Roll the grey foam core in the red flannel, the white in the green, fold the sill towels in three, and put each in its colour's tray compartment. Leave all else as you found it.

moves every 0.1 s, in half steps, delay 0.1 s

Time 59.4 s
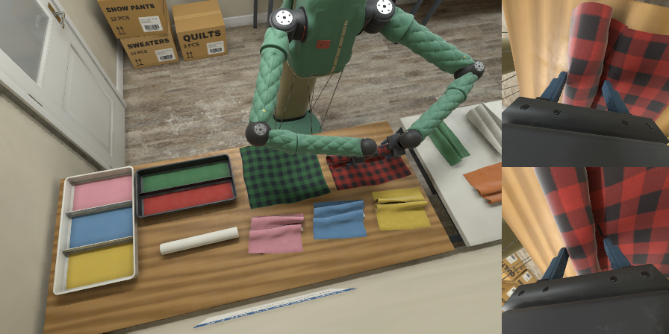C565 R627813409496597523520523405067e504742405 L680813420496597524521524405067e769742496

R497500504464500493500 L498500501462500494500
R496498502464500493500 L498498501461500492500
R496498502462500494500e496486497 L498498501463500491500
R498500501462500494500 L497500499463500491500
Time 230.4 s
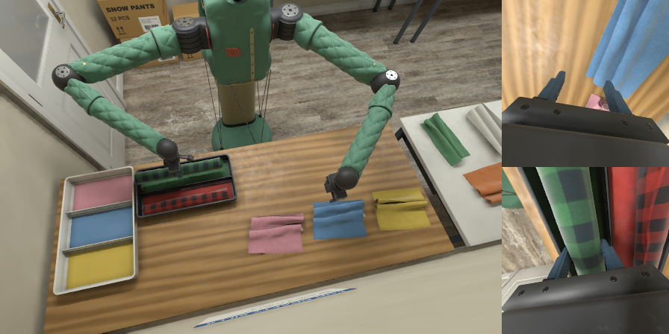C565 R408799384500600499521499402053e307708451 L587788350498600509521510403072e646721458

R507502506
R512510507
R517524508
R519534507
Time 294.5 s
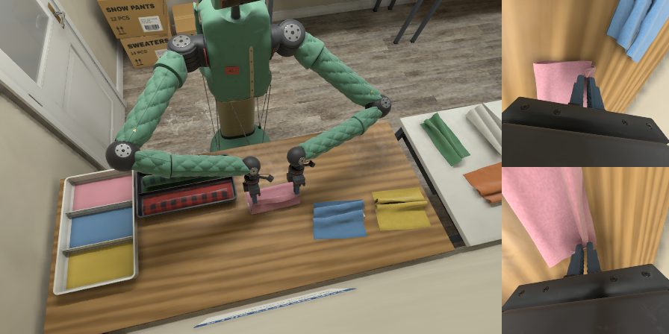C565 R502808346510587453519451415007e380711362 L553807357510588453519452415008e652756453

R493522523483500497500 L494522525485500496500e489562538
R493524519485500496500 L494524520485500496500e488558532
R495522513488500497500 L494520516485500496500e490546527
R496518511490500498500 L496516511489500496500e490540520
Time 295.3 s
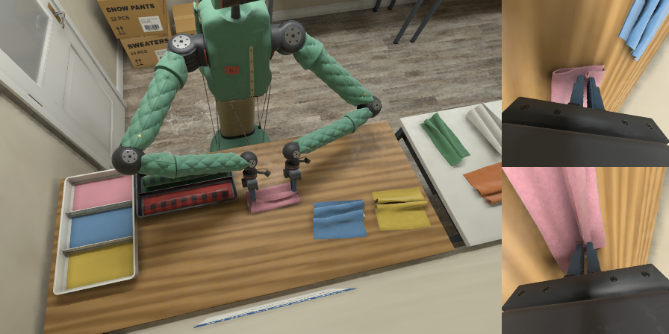C565 R501816351513579440517439423007e381719362 L552814363512579440518439423008e650772465

hold
L499498503
hold
R496498502 L501500502
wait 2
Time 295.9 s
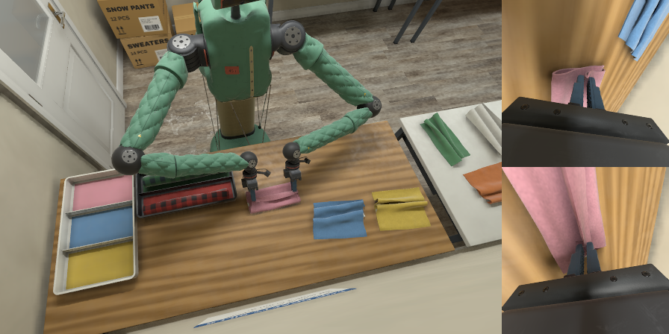C565 R501815351513579440517439423007e381719362 L552814363512579440518439423008e650772465

hold
R498498501500500500533 L499496503499498498532
hold
hold
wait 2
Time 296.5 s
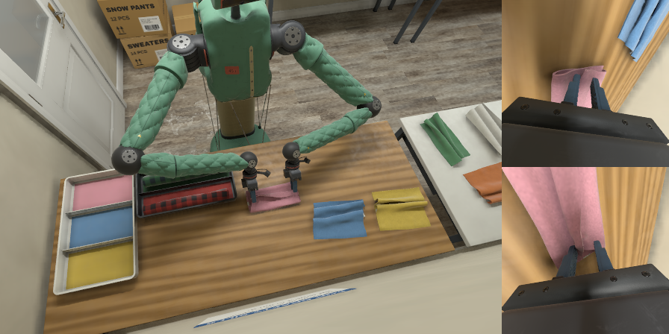C565 R501815351513579440517438423039e381719362 L552814363513579440518439423032e650773465

L496500502
hold
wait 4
R497496504502500499500 L497494504503502501500
R497490508504500500500 L496488506507502501500e493508499
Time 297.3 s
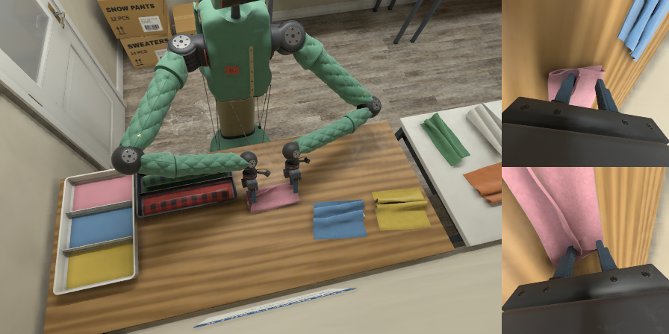C565 R501815351513579440517438423039e381719362 L552814363513579440518438423040e650773465

R497480512512500503500 L496478511512500503500e488518499
R496470515520500504500 L495470513520500504500e489512490
R496466515527500505500 L494464516527500505500e490494474
R496462515534500506500 L493460514532500507500
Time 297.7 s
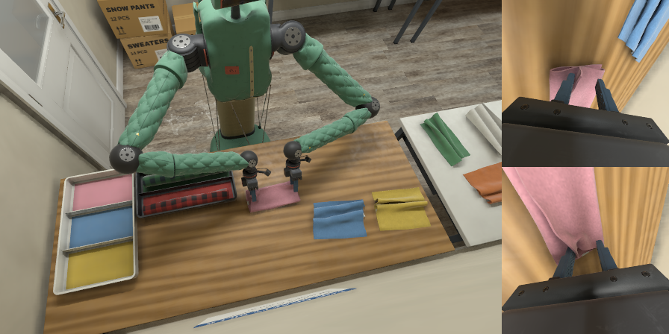C565 R500811353511585448518447417040e380714362 L552810365511585449519448417040e649773464

R497466512535500508500 L493464514534500506500
R499468512532500507500 L496466511532500507500
R498474510524500504500 L498474510525500506500
R497480508517500503500 L497480508517500503500
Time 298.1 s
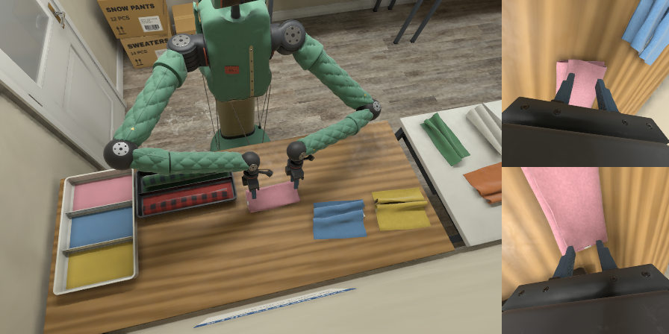C565 R500805355506595469520468407040e379708362 L551803367506595469521469407040e648770458

R496486506510500502500 L496488506509500500500
L497494504504500500500
hold
hold
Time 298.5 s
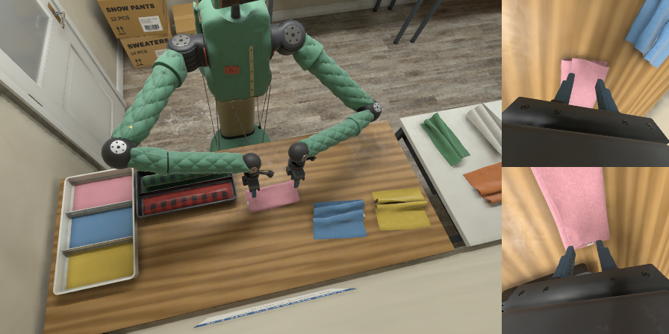C565 R500803356505597474521474406040e378707362 L551802368505597475521475406040e647770457

R504498503503500501524 L508496498500500500503
R510498502504500500500 L520492495503500501500
R519496502507500501500 L537488489504500500500
R523496502512500501500 L548484484507500501495e516476506
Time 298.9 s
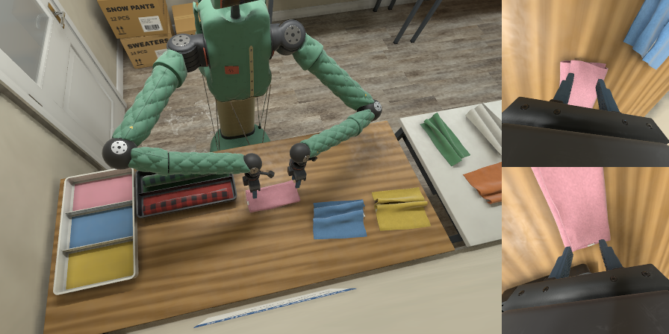C565 R501803356505597476521475405061e379707362 L553801367505597476521475405043e648769457

R530494504512500503500 L560482483507500501500
R535496504512500503500 L567478482510500502500
R537498503512500503500e547506487 L569476481510500502500e504490505
R534502502512502501500 L570476480510500502500e515476508
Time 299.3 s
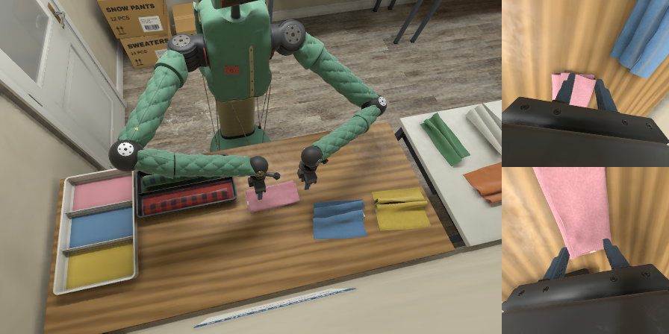C565 R507803357503599484521484404064e386707360 L565798364504598481521481404038e653764461

R532502503510500502500 L566478480510500502500e516472506
R532504503507500501500 L566476480507500501500e512474501
R534506502507500501500 L562480478507500501500e506484499
R534508502509500500500 L566482476509500500500e505484496
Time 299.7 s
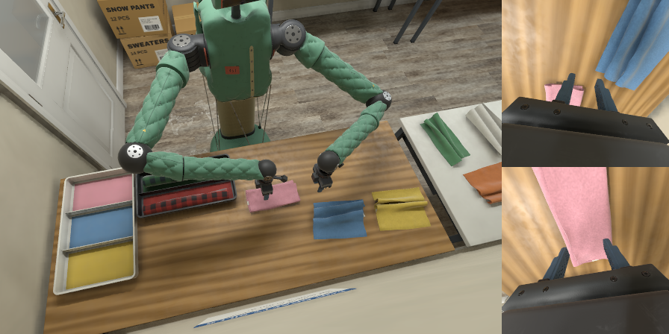C565 R514804357501600491521491403064e394708358 L579794359502599488521488403038e656758463

R534510502509500500500 L565488470507500501500
R530514504507500501500 L563492464507498501500
R528518503505500502500 L563494460
R521522501504500500500 L560496459504500500500
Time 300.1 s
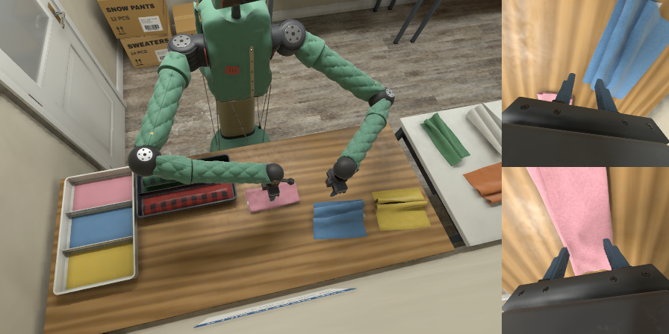C565 R522806357500600497521497402064e401711357 L593792353501600494522494403038e658755464

R510528502 L560496459504500500500
R502532504 L558496458504500500500
R496530502500500500500 L553496462504500500500
R496528502 L547496467504500500500
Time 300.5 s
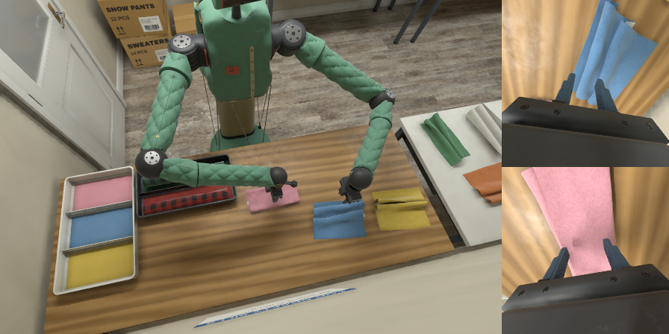C565 R525812357500600500521500402064e405716356 L606792344500600498522498403038e657753460

R498520501 L533496476
R498514501 L523494483502500499500
L511494490
hold
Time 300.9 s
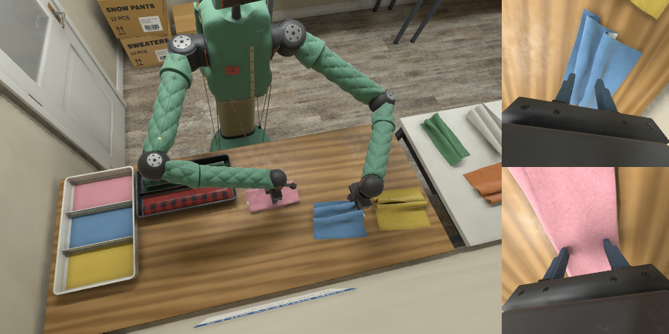C565 R525817357500600500521500402064e405719356 L614792338500600500522500402038e656753457

hold
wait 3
L496496502
L496494502
hold
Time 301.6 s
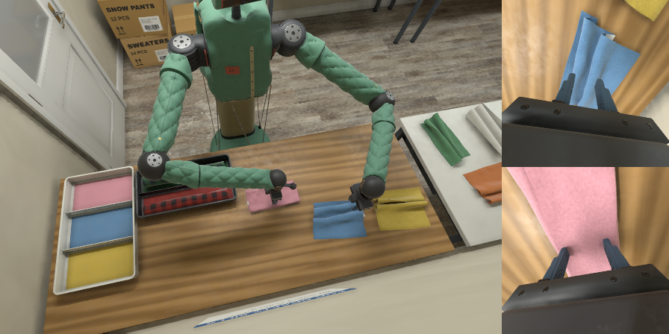C565 R525818357500600500521500402064e405719356 L614792337500600501522501402038e655753457

hold
hold
R499498503
R499500503
R498504501
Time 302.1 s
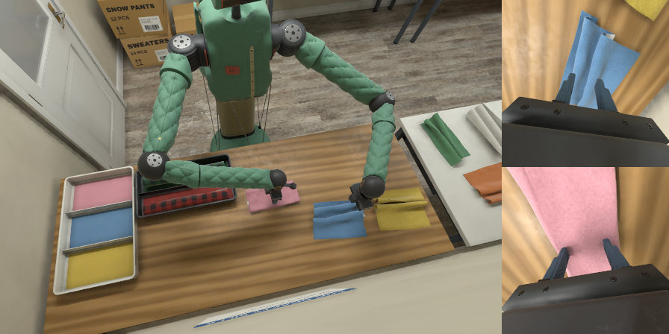C565 R525818357500600500521500402064e405719356 L614792337500600501522500402038e655752457

R498506501
R496506502
R496504502
R498504501
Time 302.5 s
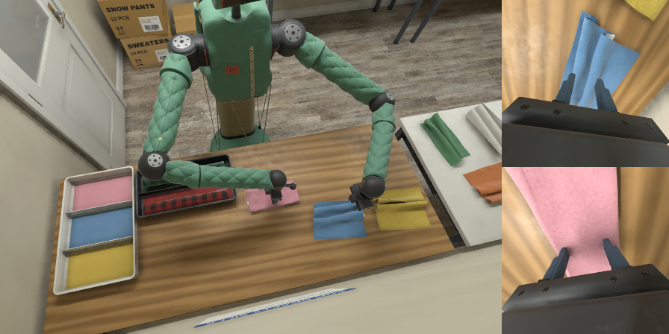C565 R525819357500600500521500402064e406719356 L614792338500600501522500402038e655752457

hold
hold
R496504502
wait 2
R498504501500500500490
R498504501500500500490
R496504502500500500490
R496504502500500500490
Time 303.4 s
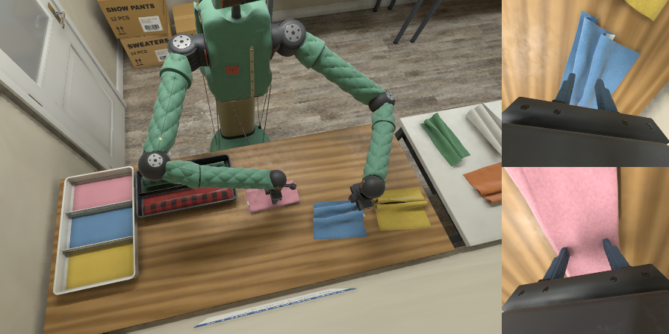C565 R525819357500600500521500402055e406720356 L614792338500600501522500402038e655753457

R497504504500500500490
R497504504500500500490
R496504502500500500490
R496504502500500500490
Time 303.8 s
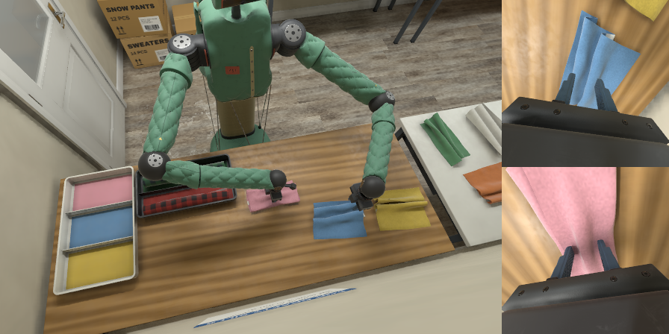C565 R525819357500600500521500402045e406720356 L614792337500600501522500402038e655752457

R496506502500500500490
R496504502500500500490
R496504502500500500490
R497504504500500500490
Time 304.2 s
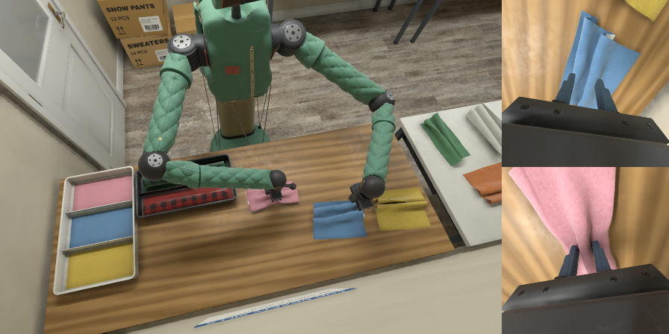C565 R525819357500600500521499402027e406720356 L614792338500600501522500402038e655752457

R497504504500500500490
R498506501500500500490
R498504501500500500492
R498504501500500500493
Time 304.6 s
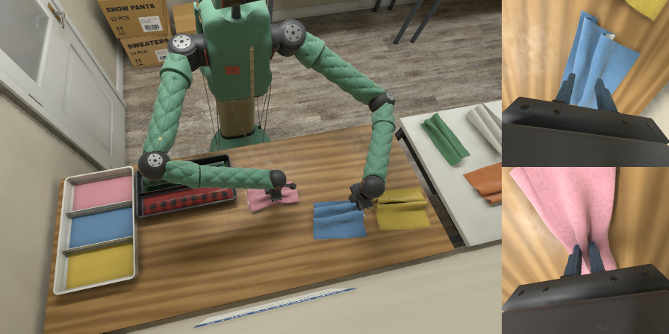C565 R525819357500600500521500402015e406720356 L614792338500600501522500402038e655752457

R496506502500500500493
R496504502500500500493
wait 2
R498488501
R498478501
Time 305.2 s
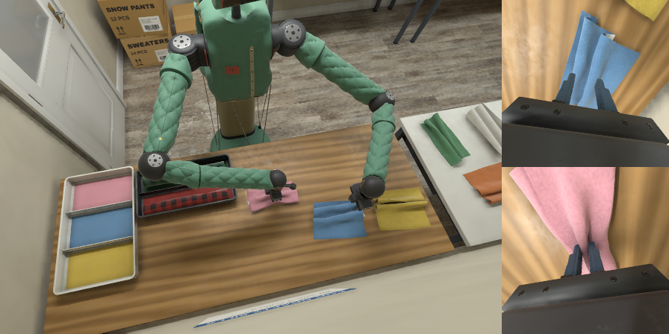C565 R525818357500600500521500402013e406719356 L614792337500600501522500402038e655753457

R499458503
R500442504
R496424502500502500500
R487418501 L496496502
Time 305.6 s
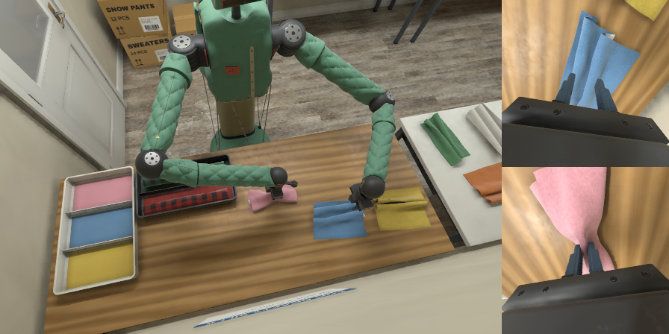C565 R525810357500600500521500402012e405716356 L614792337500600501522501402038e655752457

R472416502
R456426505e461462507
R443436505e450466510
R436442505e444472513
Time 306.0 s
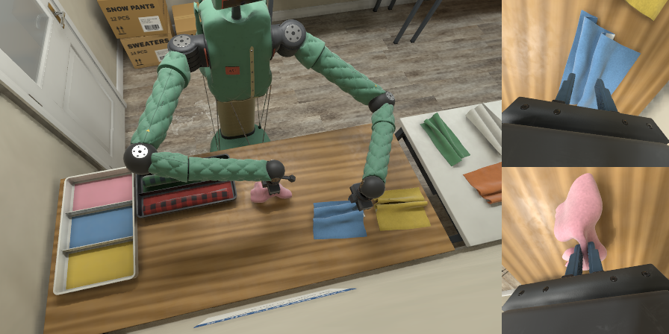C565 R517793357500600499520499402012e394705358 L614792337500600501522500402038e655753456

R428448507e437478516
R424454507e431482519
R421460506e429486522
R419466507e428488525
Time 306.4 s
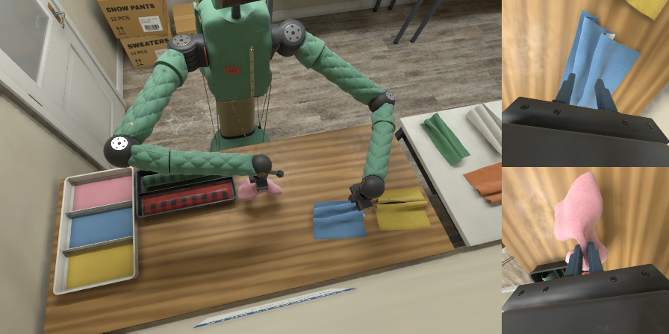C565 R505784358500600500521500402012e383701361 L614792337500600501522501402038e655753457

R417476508e431496528
R419476507e432496529
R416482508e429500533
R413484507e427500536
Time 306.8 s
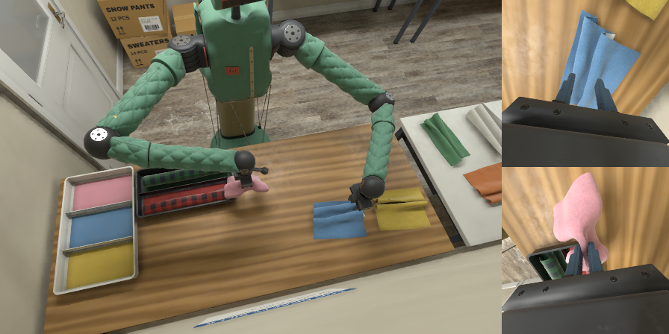C565 R488780359500600500520500402012e367698368 L614792337500600501522501402038e655753457

R410490507e424504540
R410494505e423508543
R411498504e430510544
R414498505e433510547
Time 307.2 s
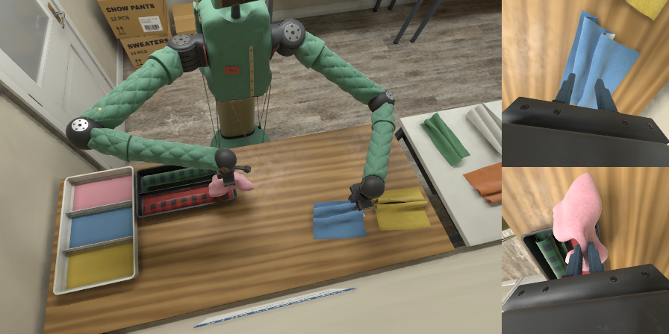C565 R468778360501600500521500402012e345697379 L614792337500600500522500402038e655752457

R412498506e429512551
R413494507e432510554
R413494507e435508555
R413500507e438514557
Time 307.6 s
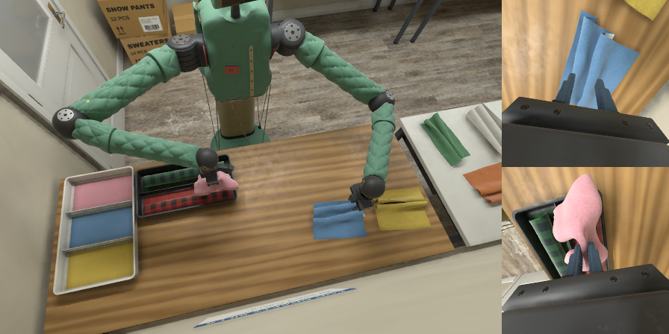C565 R450778361500600500521500402012e329699392 L614792337500600501522501402038e655753457

R417496506e443508557
R415500507
R414498505
R416498504
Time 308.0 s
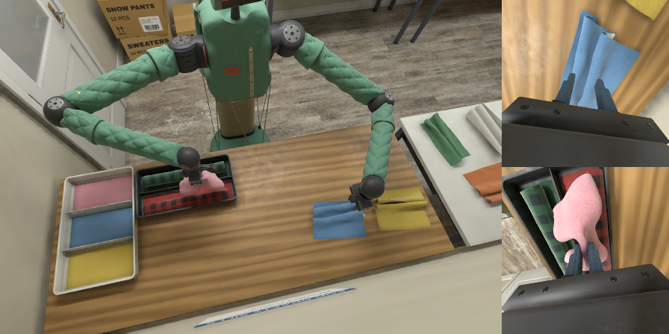C565 R435778362500600500521500402012e319701403 L614792337500600500522500402038e655753456

R414498505
R412498506e455510565
R413498507e456508567
R415494507
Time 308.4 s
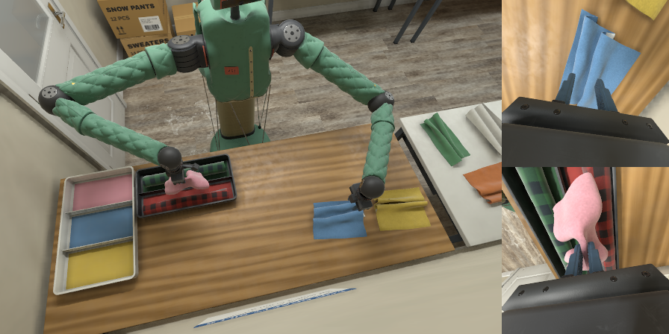C565 R417778363501600500520500402012e307704419 L613792337500600501522500402038e655753456

R415496507
R417498506
R418498505
R417498506
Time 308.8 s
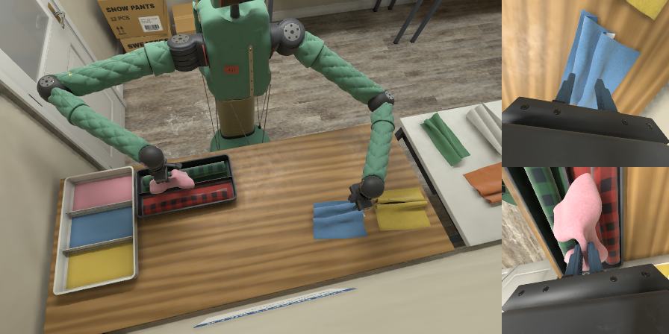C565 R400778363500600500521500402012e298707435 L613792337500600501522500402038e655752457

R417496506
R415496507
R417496506
R418498505
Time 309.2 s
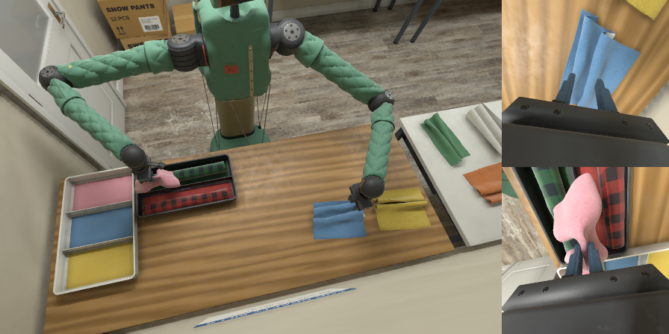C565 R382778364500600500521500402012e292710450 L613792337500600501522500402038e655752456

R419498502e489516547
R419500500e490518544
R416502504
R416502504
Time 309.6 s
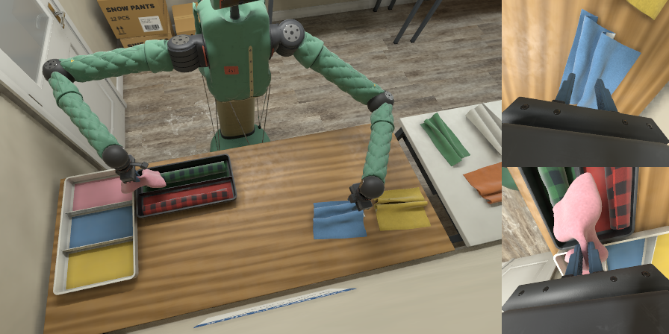C565 R365779364501600500521500402012e289714464 L613792337500600501522500402038e655753456

R415506507
R416506504e496510535
R417508501e497514528
R415510498e499510522
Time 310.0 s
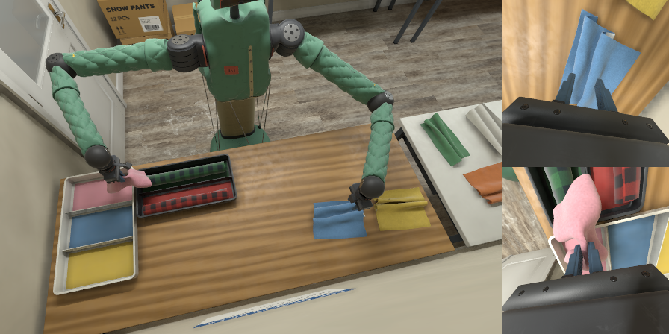C565 R348780365501600500520500402012e287716475 L613792337500600501522500402038e655753456

R416512499e499506521
R420506500e499502516
R419508502e499506516
R420504500e500504509
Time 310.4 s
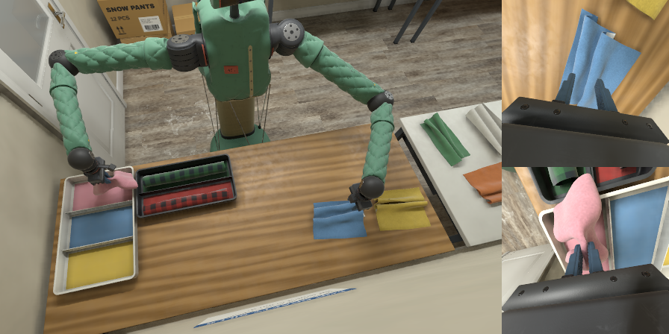C565 R330783364501600500520500402012e287718482 L613792337500600501522501402038e655753456

R425504500e500498504
R432506501e500500504
R450502501
R468498502
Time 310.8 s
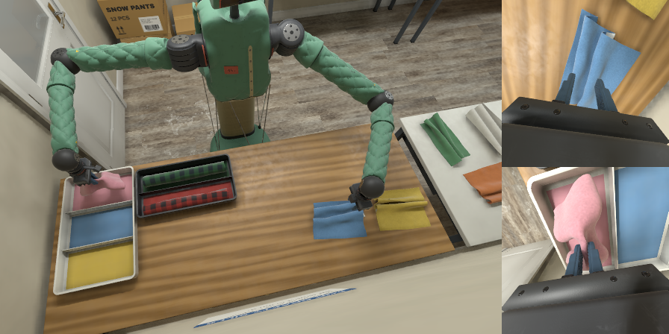C565 R315785364501600500520500402012e287720487 L613792337500600501522500402038e655753456

R484498503
hold
hold
hold
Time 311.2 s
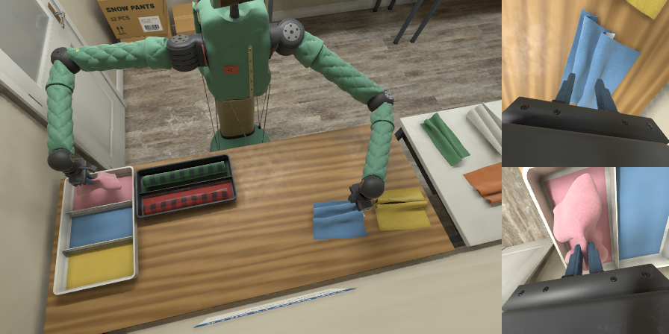C565 R312785364500600500520500402012e287719487 L613792337500600501522501402038e655753456

hold
hold
R504496505
R506494504
hold
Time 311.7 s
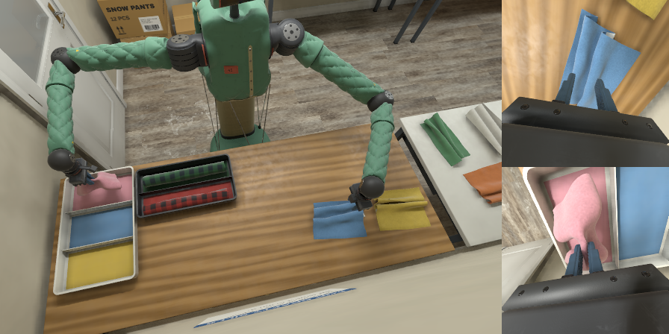C565 R312785364500600500520500402012e287719488 L613792337500600501522500402038e655753456

hold
hold
hold
hold
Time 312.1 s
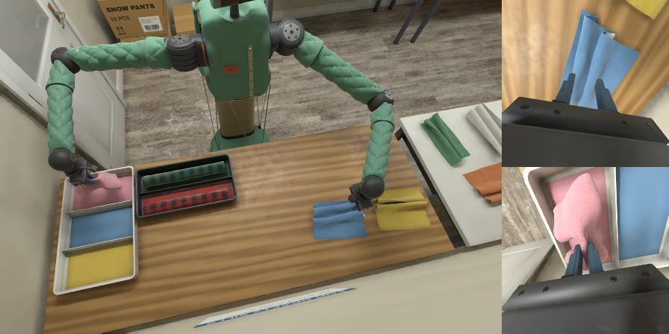C565 R312785364500600500520500402012e287719488 L613792337500600501522500402038e655753456

hold
hold
hold
hold
hold
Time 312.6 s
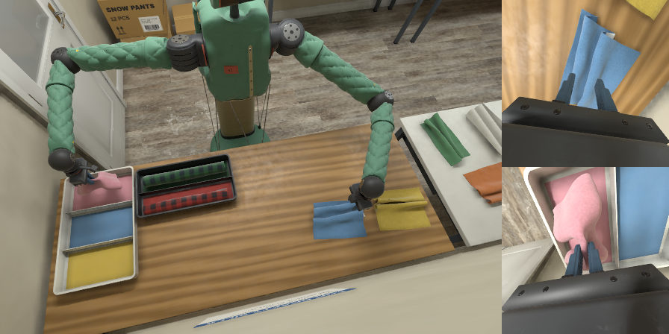C565 R312785364500600500520500402012e287719488 L613792337500600501522500402038e655753456

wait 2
R499500503
R495506503
R492516502
R489522501
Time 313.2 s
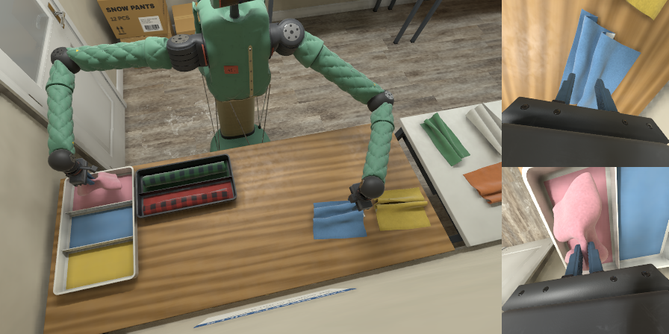C565 R312786364500600500520500402012e287719488 L613792337500600501522500402038e655753456

R487526501
R485528500
R487528500
R489530501e500500482
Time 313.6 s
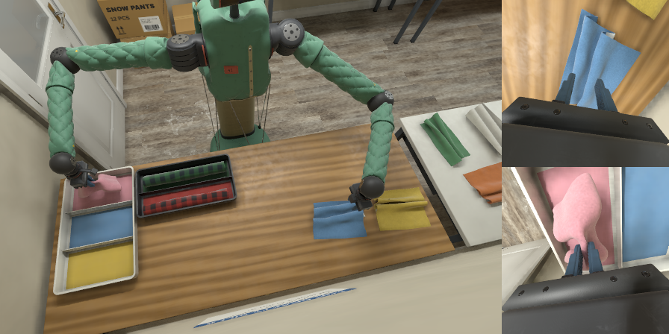C565 R309793364500600500520500402012e287719487 L613792337500600501522500402038e655753456

R489532501e500502482
R489532501e501502479
R491528500
R494526501
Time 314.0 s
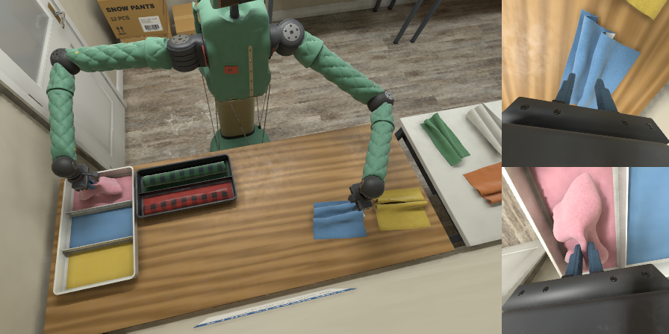C565 R306800363500600500520500402012e287719486 L613792337500600501522500402038e655753456

R495522503
R496512500
hold
R501498502
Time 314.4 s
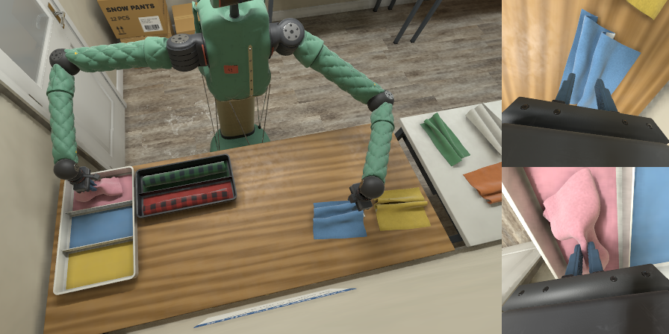C565 R305804363500600500520500402012e287719484 L613792337500600501522501402038e655752456

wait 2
R502496499
R502498495
R501500488
R501502484
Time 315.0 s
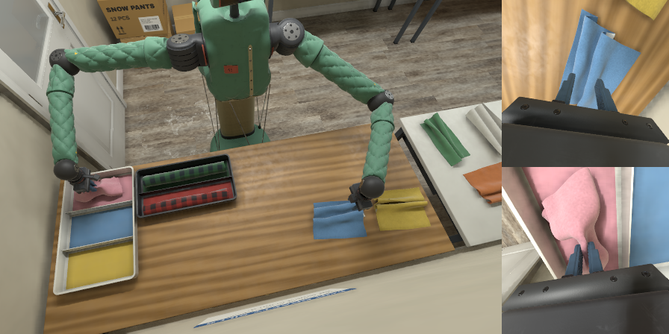C565 R305805362500600500520500402012e287718484 L613792337500600501522500402038e655752456

R502502481
R504504480
R510508489
R517510499
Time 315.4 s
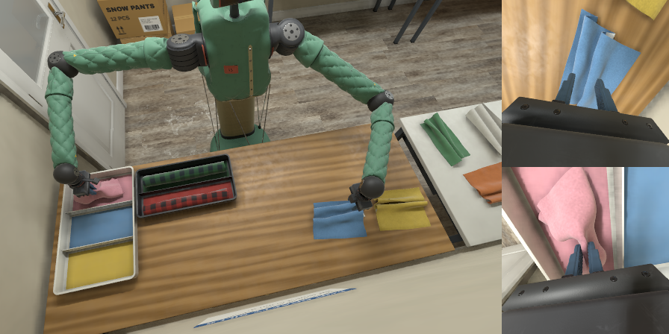C565 R305806358500600500520500402012e287717479 L613792337500600501522501402038e655752456

R520510506
R522508510
R521508512
R519510513
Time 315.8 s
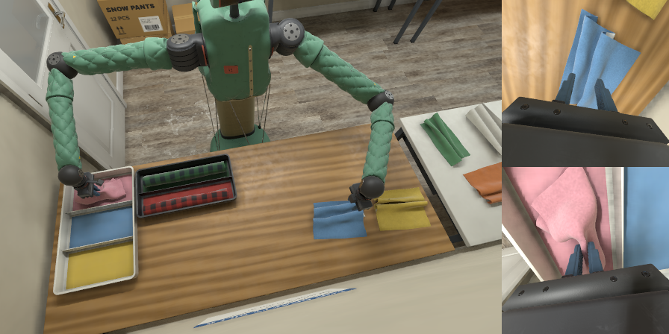C565 R309809358500600500521500402012e287717478 L613792337500600501522500402038e655752456

R512512512e501504488
R506514513e501506493
R495516513
R488514512
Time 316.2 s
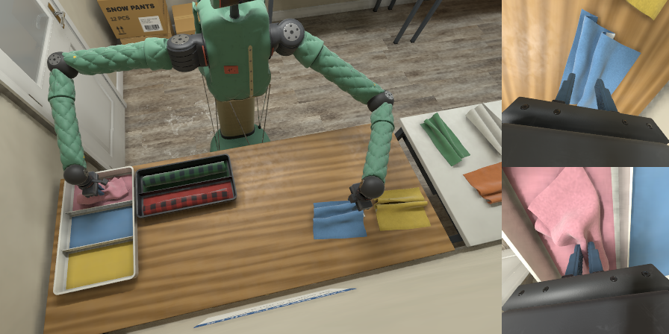C565 R311812360500600500520500402012e287718479 L613792337500600501522501402038e655753456

R484516514
R488512512
R491510509
R492508506
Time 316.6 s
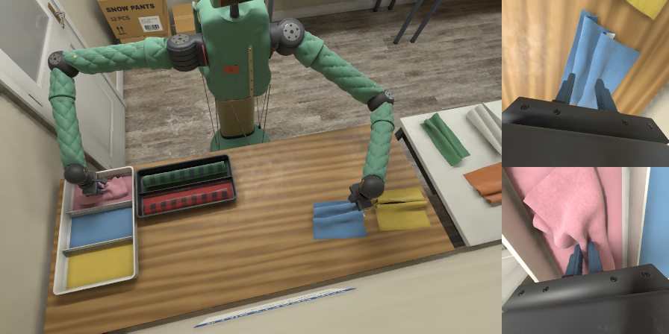C565 R309815362501600500521500402012e287718480 L613792337500600501522500402038e655753456

hold
hold
hold
R499502503501500502540
